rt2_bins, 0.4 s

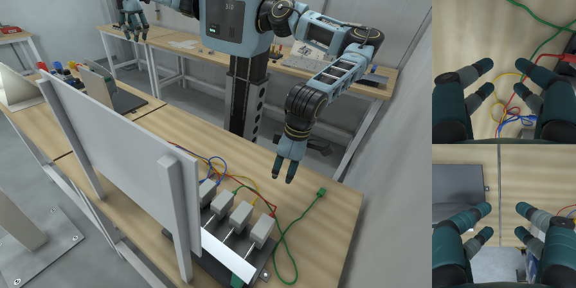R 397 -198 1149, 0 0 -100, -8 100 0, 29, tips 19 -23 131, 19 22 131, -19 23 131, -19 -23 131. L 426 495 917, 0 0 -100, 97 25 0, 26, tips 19 21 131, 19 -21 131, -19 -21 131, -19 21 131. Base. Camera 872 618 1360, -59 -50 -64, -66 75 2

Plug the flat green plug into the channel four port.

0 128 128 128 128 128 128 188 128 128 128 128 128 128 128 128 128 128 128 128 115 141 128 128 128 70 197 128 128 128 128 128 128 128 128 128 128 128 128 128 128 128
